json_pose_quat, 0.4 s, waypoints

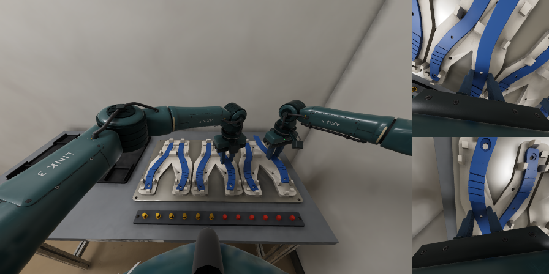R 527 -279 942, 0 0 -100, -31 95 0, 29. L 500 -81 942, 0 2 -100, 31 -95 -2, 29. Base. Camera 115 0 1363, 79 1 -62, 1 -100 0
{"right": {"position": [0.527, -0.279, 0.942], "rotation": [0.002, -0.159, 0.987, 0.001], "gripper": 0.029}, "left": {"position": [0.500, -0.081, 0.942], "rotation": [0.009, -0.988, -0.156, -0.001], "gripper": 0.029}, "base": [0.000, 0.000, 0.000]}

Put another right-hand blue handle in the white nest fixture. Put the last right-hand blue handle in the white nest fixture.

{"right": {"position": [0.527, -0.278, 0.942], "rotation": [0.001, -0.159, 0.987, 0.000], "gripper": 0.012}, "left": {"position": [0.501, -0.081, 0.942], "rotation": [0.008, -0.988, -0.156, 0.000], "gripper": 0.012}, "base": [-0.005, -0.014, 0.000]}
